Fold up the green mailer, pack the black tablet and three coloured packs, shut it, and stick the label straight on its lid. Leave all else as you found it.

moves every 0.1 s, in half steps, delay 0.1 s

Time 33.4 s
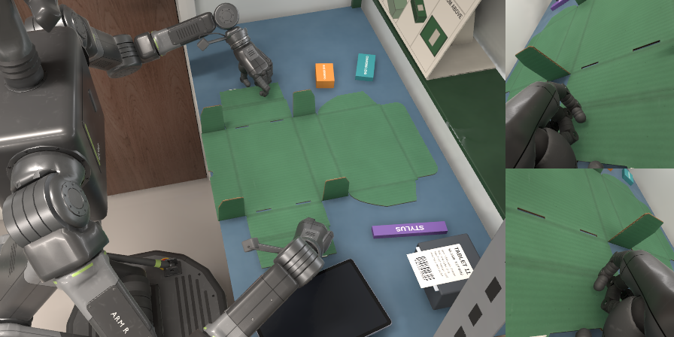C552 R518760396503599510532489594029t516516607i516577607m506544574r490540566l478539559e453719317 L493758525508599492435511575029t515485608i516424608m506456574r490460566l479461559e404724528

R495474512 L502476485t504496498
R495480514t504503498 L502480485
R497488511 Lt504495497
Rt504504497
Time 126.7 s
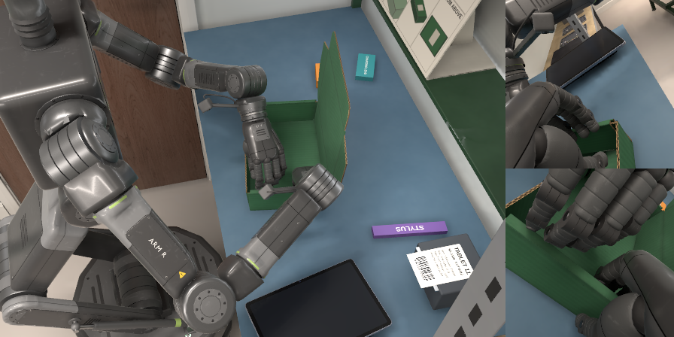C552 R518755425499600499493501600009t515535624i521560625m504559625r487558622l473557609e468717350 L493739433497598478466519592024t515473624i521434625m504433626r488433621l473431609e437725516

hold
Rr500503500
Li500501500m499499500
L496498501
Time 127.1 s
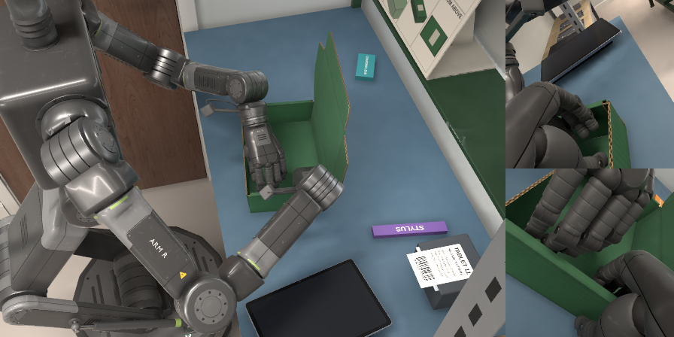C552 R519755425499600499493501600013t515533624i522561625m504561625r487561622l473563609e468717350 L493744434496598480466517592024t515473624i521433625m504434625r488433621l473431609e435726517

hold
hold
Rt500501500i499499500m500498500r500497500l500497500 L500482500
Rt500503500i499497500m500495500r500494500l500495500 L500468500
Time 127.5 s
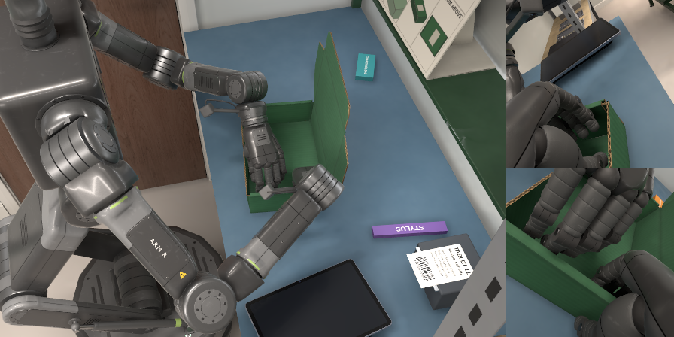C552 R518755425499600499493501600013t515533624i522561625m504561625r487562622l473563609e468717350 L493744434496598480466517592024t515473624i521434625m504433625r488433621l473431609e435726517

L499458498
Rt500501500i500497500m500495500r500494500l500495500 L499462496
Rt500498500i500496500m501500500r500499500l500495500 L499472490
Rl500495500 L499484488
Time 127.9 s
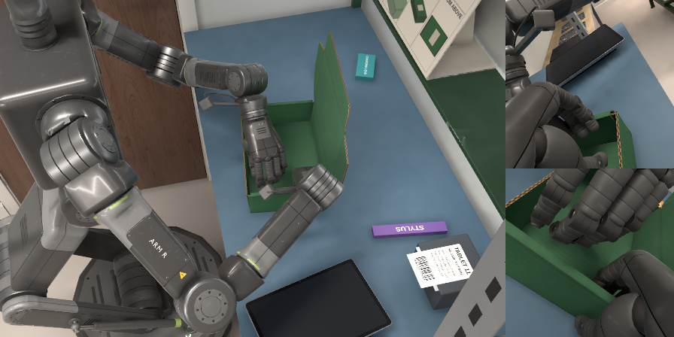C552 R518755425499600499493501600009t515534624i521558625m504557626r487556622l473558609e468717350 L493738434496598480466517592024t515473624i521434625m503433625r488433621l473431609e438724517

Ri500496500 L497496488
Rt501503500i501500500m500499500r500498499l500499500 L498502492
Rt501510498i500497499m500497499
Rt502516495i500494497m500496498r500497499l500499500
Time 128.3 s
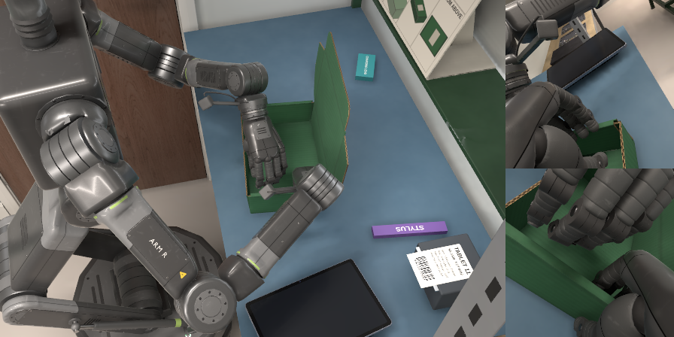C552 R518755425499600499493501600009t515532624i521555625m505557625r487556622l473554609e469717350 L493736431496598480466517592024t515473624i521434625m503433625r488433621l473431609e439724515

Rt502516494i499492496m500496498r501497499
Rt501516495i499492497m500495499l500498499
Rl501497499
hold
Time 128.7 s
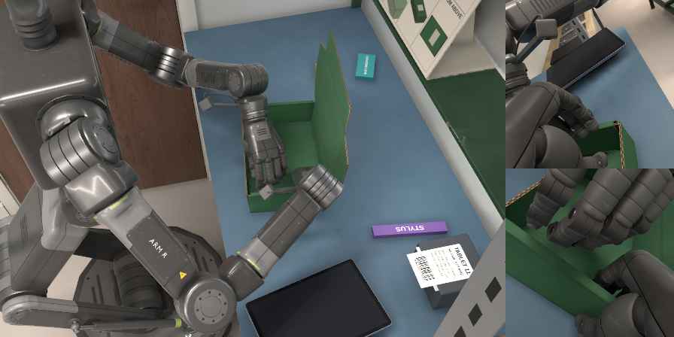C552 R518755425499600499493501600005t515535624i521555624m504555625r488555622l472554609e468717350 L493736431496598480466517592024t515473624i521434625m503433625r488433621l473431609e439724515

Rm500496498l501498500
Rt501508498i500496499m500498499r500499500l500499500 L498498499
Rt500500499i500501500m500501500r500501500l500500499 L498498492
Rt500499500l500502500 L498500492
Rt500499500i500502500m500502500r500502500 L499504496
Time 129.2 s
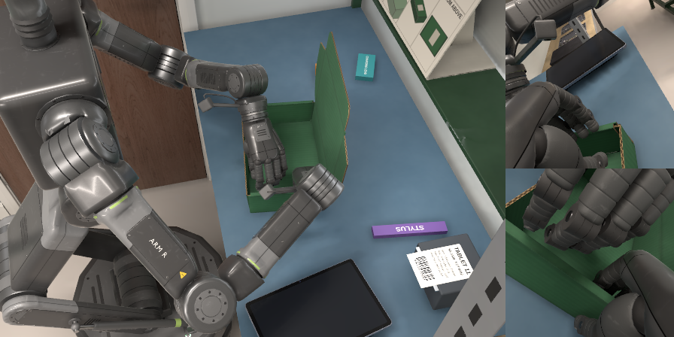C552 R518755425499600499493501600007t515533624i521555625m504555625r488555622l472553609e469717350 L493736430496598480466517592024t515473624i521434625m503433625r488433621l473431609e439724515

Rt500498500i500502500m500502500r500503500l500503500 L498508501
Ri500502500m500503500 L497508503
Ri500502500 L497506503
Rt500501500i500502500m500504500r500504500l500504500
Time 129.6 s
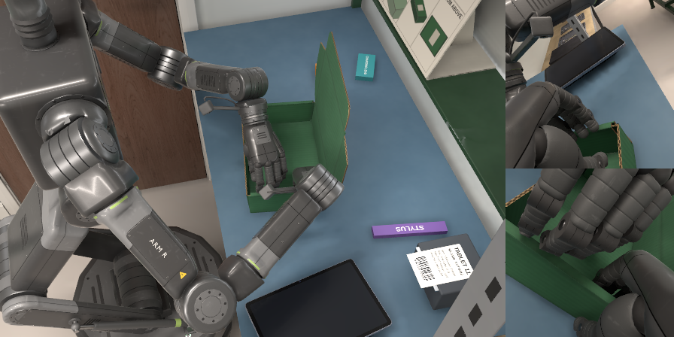C552 R518755425499600499493501600011t515531624i521558625m504558625r488558622l473557609e468717350 L493738430496598480466517592024t515473624i521434625m503433625r488433621l473431609e439724514

Rt500501500i500502500l500507500
Ri500502500
hold
Rt500503500i500498500m500497500r500497500l500497500 Li501499501
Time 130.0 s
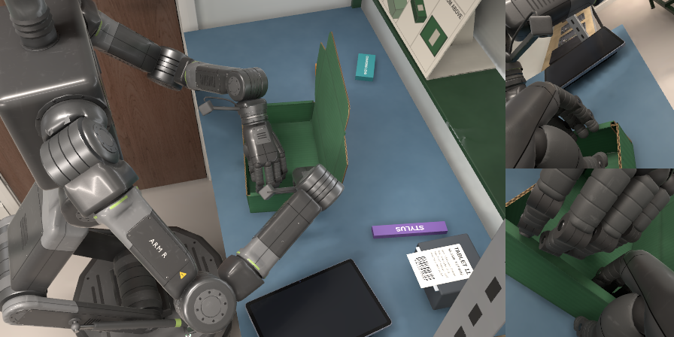C552 R518755425499600499493501600014t515532624i521560625m504561625r488561622l473563609e468717350 L493738430496598480466517592024t515473624i521434625m503433625r488433621l473431609e438724514

Rt500505500i500496500m500495500r500495500l500495500 L498496501
Rm500495500r500495500l500495500 L498494499
Rt500499500i500496500m500495500r500495500l500495500
Rt500501500i501500500m500499500r500495500l500495500 Li499501500
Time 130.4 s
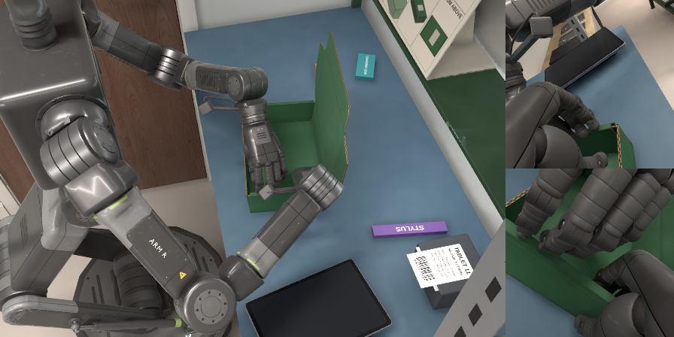C552 R518755425499600499493501600008t515534625i521558625m504557626r488557622l473558609e468717350 L493738430496598480466517592025t515473624i522433626m503433625r488433621l473431609e439724514

Rt501506498i500499499m500499499
Rt501512497i500497499r500499499
Rt501513496i499496498m500498498r500497499
hold
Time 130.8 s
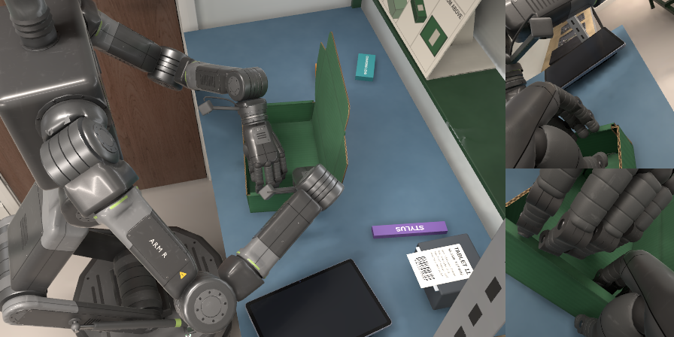C552 R518755425499600499493501600006t515535624i521556625m504556625r487555622l473554609e468717350 L493738430496598480466517592024t515473624i521434626m503433625r488433621l473431609e439724514

Ri500495499m500497499
Rr501496498
hold
hold
Rt501511497i500496498r500497499 L499500502
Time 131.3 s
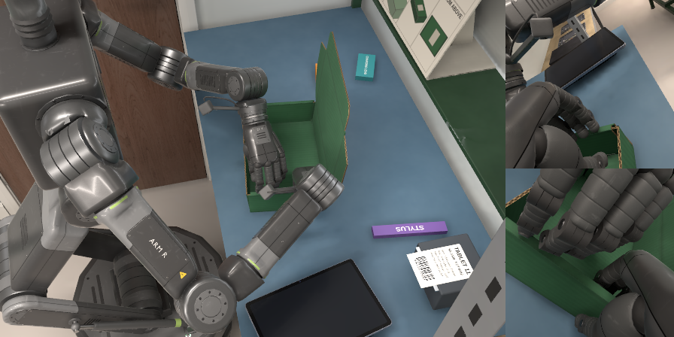C552 R518755425499600499493501600005t515535624i521556625m504556625r487554622l473554609e469717350 L493738430496598480466517592024t515473624i521434626m503433625r488433621l473431609e439724514

Rt501509497i500497498m500498499 L499502504
Rt501508498i499498499 L499504504
Rm500499500 L499506504m501500500
Rt500507498 L497512505i500500499
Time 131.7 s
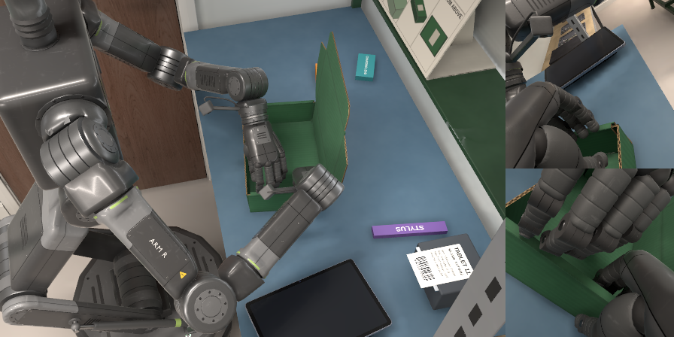C552 R518755425499600499493501600006t515535624i521556625m504556625r487555622l473554609e469717350 L493738430496598480466518592024t515473624i521434626m504433625r488433621l473431609e438724514

Ri500498499 L498518509
L497526511
L497532511
Rt501506498 L497538511
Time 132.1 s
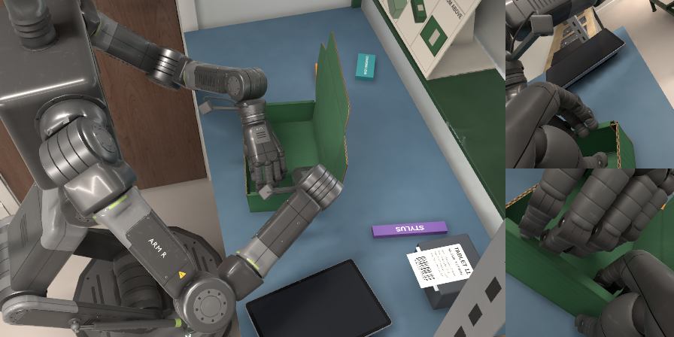C552 R518755425499600499493501600006t515535624i521556625m504556625r487555622l473554609e468717350 L493739431497597478466520592026t515473624i521431625m504433625r488433621l473431609e437725515

L499542511i500504500
L499542511
Ri500498500 Li500506501
Li499507501
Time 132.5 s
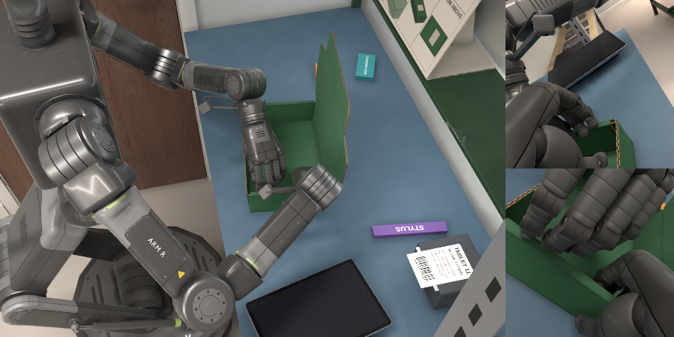C552 R518755425499600499493501600006t514535624i521556625m504556625r487555622l472554609e468717350 L493739431498597476466522591026t515473624i522430625m504433625r488433621l473431609e436726516

hold
Li499508500
hold
Li499509499
Rt501503500i500499500m500499500r500499499
Rt500499500i500499500m500499500r500499500 Li498510499
Ri500501500m500501500r500501500l500501500
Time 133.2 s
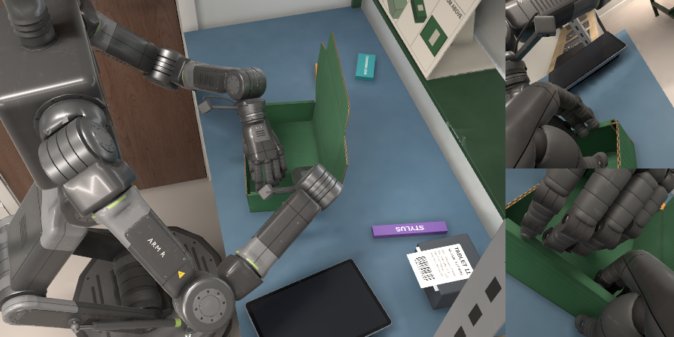C552 R518755425499600499493501600006t514534624i521556625m504556626r487555622l472554609e468717350 L493739431498597475466523591026t515473624i522431626m504433625r488433621l473431609e436726516

Rt500499500i500502500m500502500r500502500l500502500 Li498510498
Rt500498500i500503500m500503500r500503500l500503500 Li499510498
Rt500497500i500503500m500503500r500503500l500504500 Li499511498
Rt501496500i500506500m500507500r500508500l500509500
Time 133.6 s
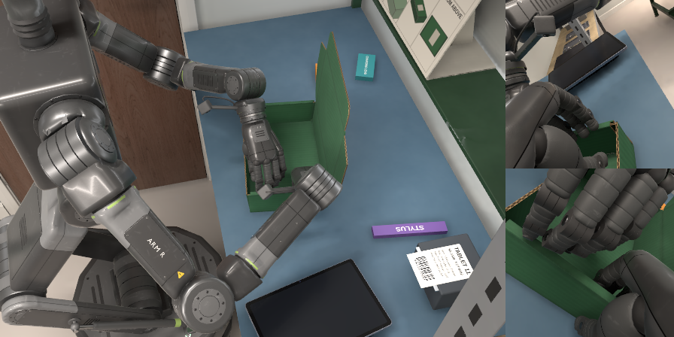C552 R518755425499600499493501600010t514533625i521558625m504558626r487557622l472556609e468717350 L493739431499597475467523591025t515473624i521432626m504433625r488433621l473431609e436726516

Rr501507499l499509500 Li500511498
Rm500504500l500507500
Li500511497
hold
